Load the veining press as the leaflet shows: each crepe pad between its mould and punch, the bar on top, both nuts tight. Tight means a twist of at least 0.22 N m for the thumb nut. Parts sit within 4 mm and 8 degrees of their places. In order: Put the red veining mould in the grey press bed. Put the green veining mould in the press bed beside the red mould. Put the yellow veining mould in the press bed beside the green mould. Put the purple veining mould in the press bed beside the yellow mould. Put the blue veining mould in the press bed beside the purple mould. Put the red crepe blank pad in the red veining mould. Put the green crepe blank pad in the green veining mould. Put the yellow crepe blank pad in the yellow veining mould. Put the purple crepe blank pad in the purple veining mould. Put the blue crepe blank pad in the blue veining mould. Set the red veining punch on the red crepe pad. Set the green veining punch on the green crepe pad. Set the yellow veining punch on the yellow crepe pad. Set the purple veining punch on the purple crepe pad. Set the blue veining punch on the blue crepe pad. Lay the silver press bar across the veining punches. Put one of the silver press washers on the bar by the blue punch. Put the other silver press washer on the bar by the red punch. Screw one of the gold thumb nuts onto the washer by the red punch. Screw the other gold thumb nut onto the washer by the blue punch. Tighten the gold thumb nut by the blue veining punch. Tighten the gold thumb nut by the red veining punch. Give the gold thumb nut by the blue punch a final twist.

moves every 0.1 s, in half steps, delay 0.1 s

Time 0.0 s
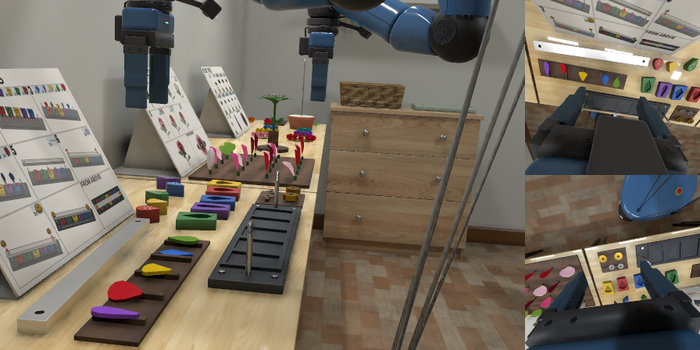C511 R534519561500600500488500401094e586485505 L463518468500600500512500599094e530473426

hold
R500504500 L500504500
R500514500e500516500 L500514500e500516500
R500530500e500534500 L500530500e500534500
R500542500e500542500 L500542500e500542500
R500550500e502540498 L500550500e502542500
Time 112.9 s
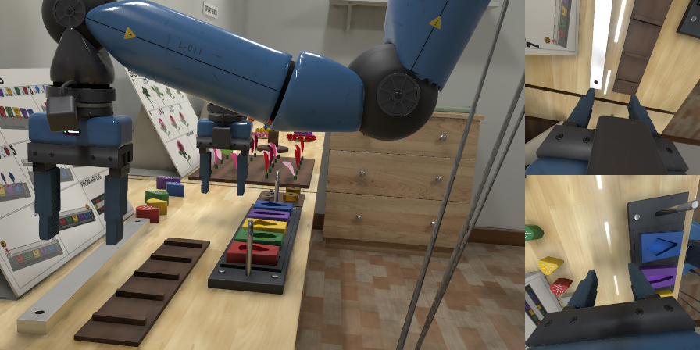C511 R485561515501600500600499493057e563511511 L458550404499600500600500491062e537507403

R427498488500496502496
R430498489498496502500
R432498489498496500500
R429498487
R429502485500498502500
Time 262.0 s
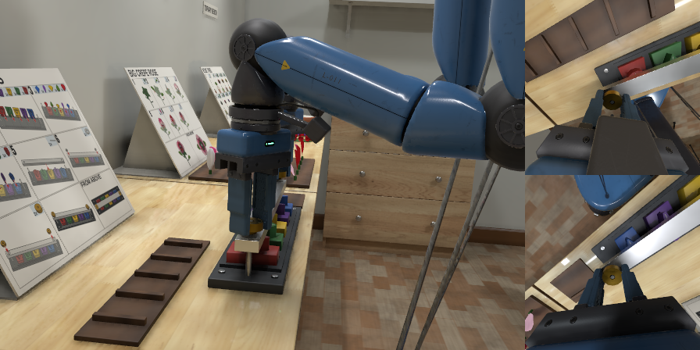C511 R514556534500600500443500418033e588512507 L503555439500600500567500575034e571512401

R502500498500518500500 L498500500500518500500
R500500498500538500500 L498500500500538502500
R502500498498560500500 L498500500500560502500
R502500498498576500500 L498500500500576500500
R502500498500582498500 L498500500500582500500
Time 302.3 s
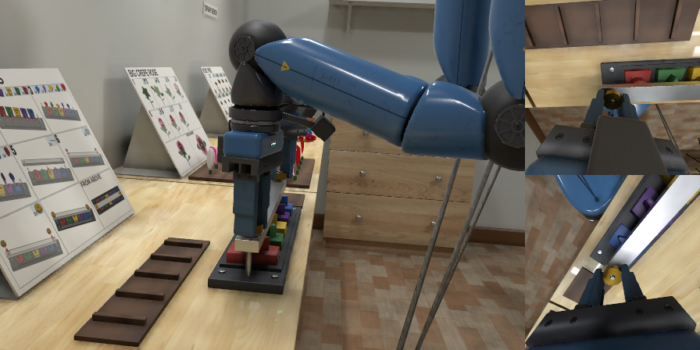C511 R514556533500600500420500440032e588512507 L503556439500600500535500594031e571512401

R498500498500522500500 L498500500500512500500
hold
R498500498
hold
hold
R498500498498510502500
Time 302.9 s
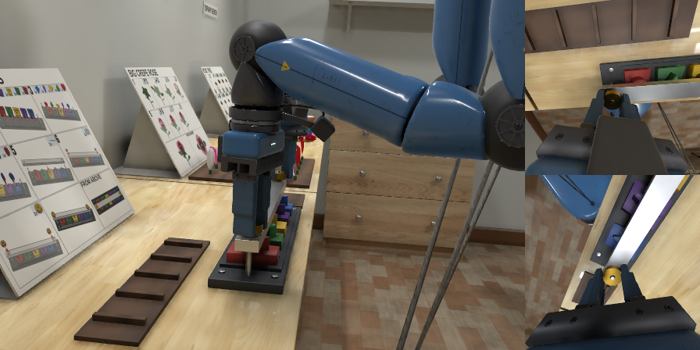C511 R514556533501600500415501448031e588512507 L503556439500600500538500592031e571512401

R498500498500520502500
R498500498500524500500
R500498498500522500500
R500498498500514500500
hold
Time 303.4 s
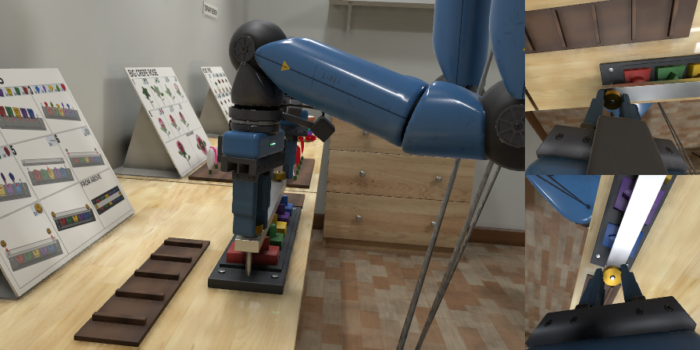C511 R514556533500600500407500463031e588512507 L503556439500600500539500592031e571512401

hold
R500498498498512500500
R500498498498520500500
R500498498500524500500
R500500498500522500500
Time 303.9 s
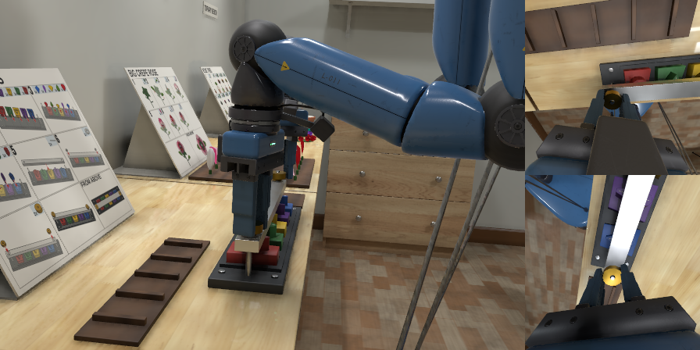C511 R514556533500600500404500472031e588512507 L503556439500600500539500592031e571512401

R500500498500514500500
hold
hold
R500500498500516500500
R500500500500530500500
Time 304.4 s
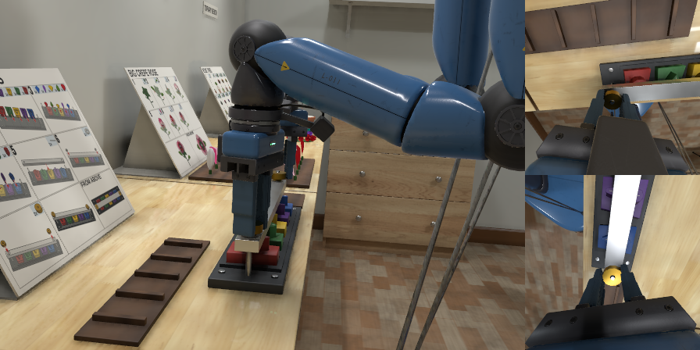C511 R514556533500600500402500481031e588512507 L503556439500600500539500592031e571512401

R500500498500536500500
R500500498500534500500
R500500498500520500500
R502500498500508500500
hold
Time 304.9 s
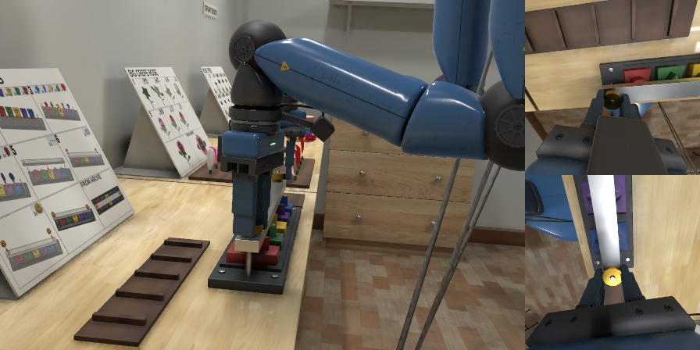C511 R514556533500600500400500506031e588512507 L503556439500600500539500592031e571512401

hold
R502500498500516500500
R502500500500530500500
R500500500500536500500
R500502500500534500500
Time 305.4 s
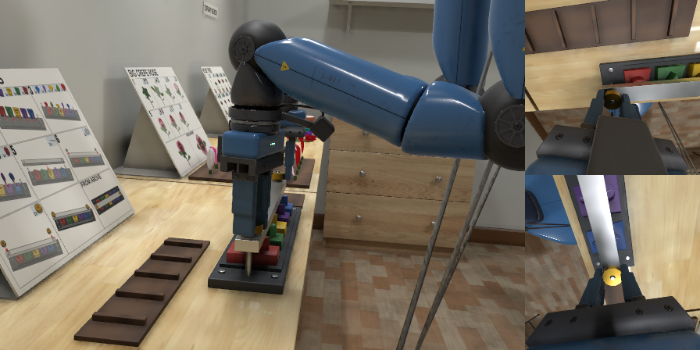C511 R514556533500600500402500520031e588512507 L503556439500600500539500592031e571512401

R500502498500520500500
R502502498500508500500
hold
hold
R502500500498516500500
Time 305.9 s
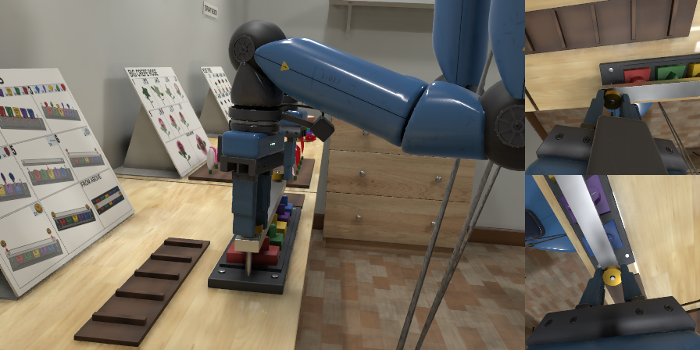C511 R514556533500600500405500531031e588512507 L503556439500600500539500592031e571512401

R502500500498530500500
R502500502500536500500
R502502502500534500500
R502502502500522500500
hold
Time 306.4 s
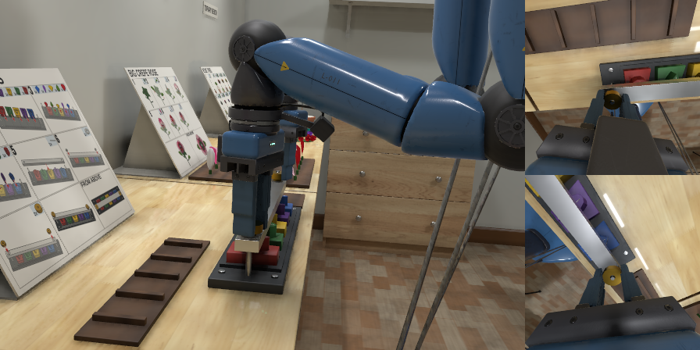C511 R514556533500600500416500554031e588512507 L503556439500600500539500592031e571512401

hold
R502502500500502500521 L498500500500502500521
hold
hold
hold
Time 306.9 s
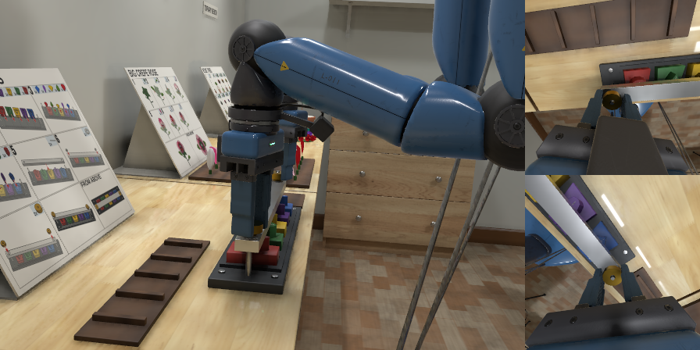C511 R514556533500600500417500555047e588512507 L502556440500600500540500592051e571512401

hold
hold
hold
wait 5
L502502498
hold
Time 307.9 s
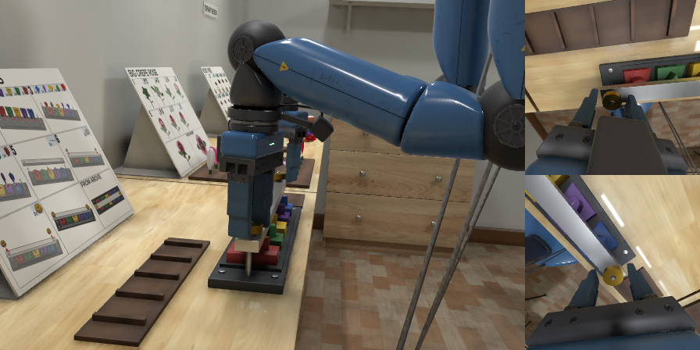C511 R514556533500600500417500555052e588512507 L503556439500600500540500592052e571512401

L500500500
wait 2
R500498500 L500498500
R500490500e500490500 L500492500e502490500
R500478500e500476500 L500478500e502476500
R500464500e500464500 L500464500e502464500
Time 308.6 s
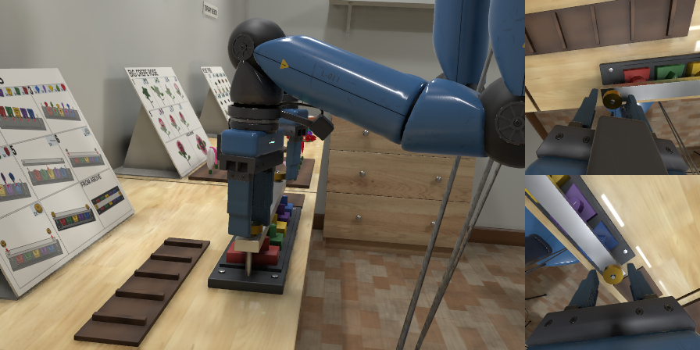C511 R514554533500600500417500555052e588510507 L502554439500600500540500592052e571510401

R502454500e498460500 L500454500e500460500
R500448500e498460500 L500448500e500460500
R500454500e498460500 L500452500e500460500
R500458500e500460500 L500458500e502460500
R500462500e500460500 L500462500e502460500
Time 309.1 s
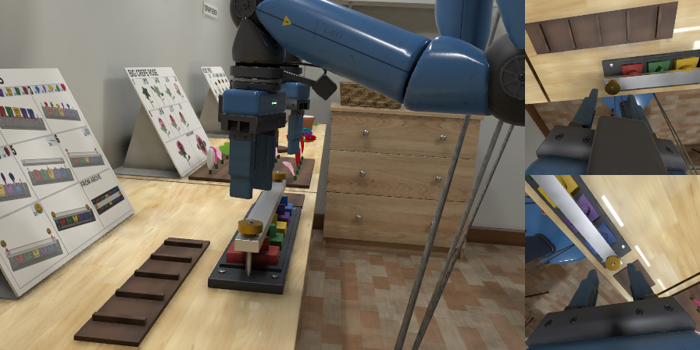C511 R514541533500600500417500555052e588498507 L502541439500600500540500592052e571499401

R500460500e500460500 L502462500e502460500
R500460500e500460500 L502460500e502460500
R500460500e500460500 L500460500e502460500
R500464500e500460500 L500464500e502460500
R500476500e502462500 L500474500e504462499
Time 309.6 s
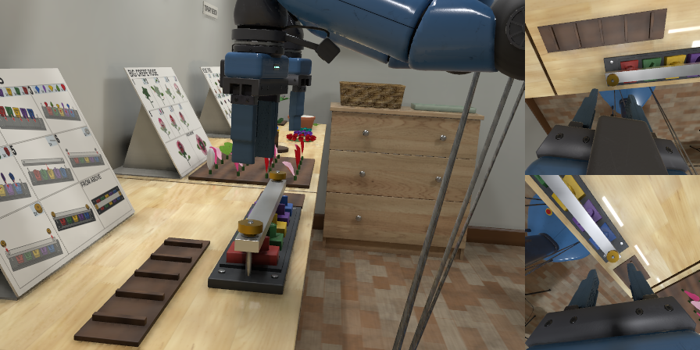C511 R514530533500600500417500555052e588487507 L503530439500600500540500592052e571487401

R500490500
hold
hold
hold
hold
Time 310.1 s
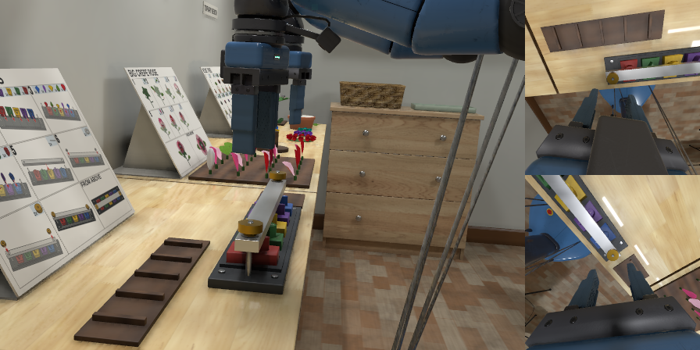C511 R514529533500600500417500555052e588485507 L503529439500600500540500592052e571485401

hold
hold
hold
hold
hold
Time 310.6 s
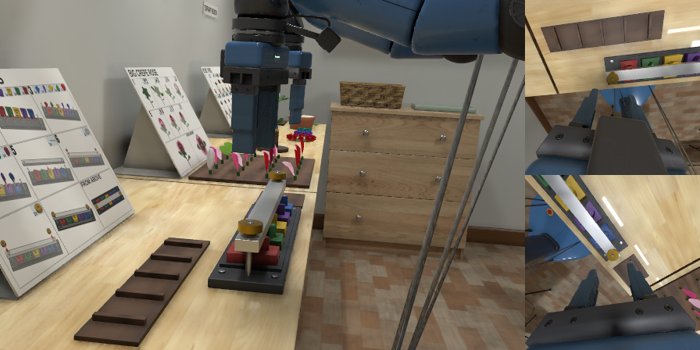C511 R514529533500600500417500555052e588485507 L503529439500600500540500592052e571485401

hold
hold
hold
hold
hold
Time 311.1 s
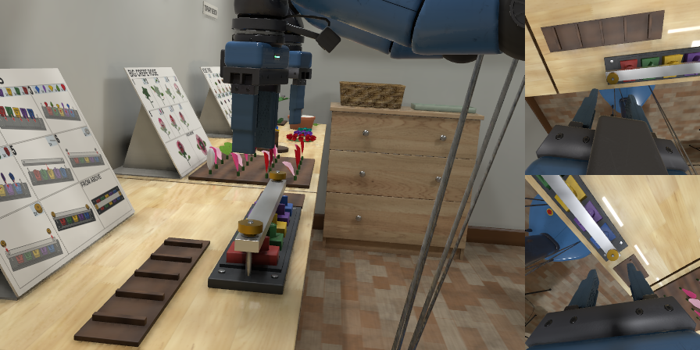C511 R514529533500600500417500555052e588485507 L503529439500600500540500592052e571485401

done
